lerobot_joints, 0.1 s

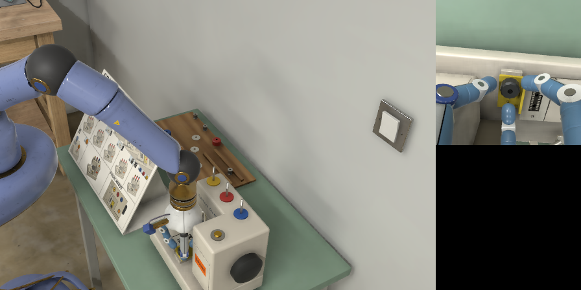R joints 78 52 22 90 -26 43 -96, 295 -461 91, 0 -1 -100, 62 78 -1, 35, tips 0 -24 146, 23 13 147, -22 13 147. Torso joints 573. Base. Camera -243 -1088 1037, 57 56 -61, 72 -69 4
{"j1.pos": 78.1, "j2.pos": 51.5, "j3.pos": 22.2, "j4.pos": 90.4, "j5.pos": -26.1, "j6.pos": 43.1, "j7.pos": -95.8, "grip.pos": 25, "thumb_x.pos": 0.0, "thumb_y.pos": -24.2, "thumb_z.pos": 146.3, "index_x.pos": 22.9, "index_y.pos": 12.8, "index_z.pos": 146.7, "middle_x.pos": -22.3, "middle_y.pos": 13.2, "middle_z.pos": 146.6, "t1.pos": 573.2, "forward.pos": 0.0, "left.pos": 0.0, "turn_left.pos": 0.0}

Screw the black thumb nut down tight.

{"j1.pos": 78.7, "j2.pos": 52.1, "j3.pos": 22.9, "j4.pos": 90.4, "j5.pos": -26.6, "j6.pos": 42.9, "j7.pos": -98.2, "grip.pos": 19, "thumb_x.pos": 0.0, "thumb_y.pos": -21.1, "thumb_z.pos": 146.3, "index_x.pos": 17.8, "index_y.pos": 10.7, "index_z.pos": 146.7, "middle_x.pos": -18.3, "middle_y.pos": 10.1, "middle_z.pos": 146.6, "t1.pos": 573.1, "forward.pos": -0.1, "left.pos": 0.0, "turn_left.pos": 0.0}
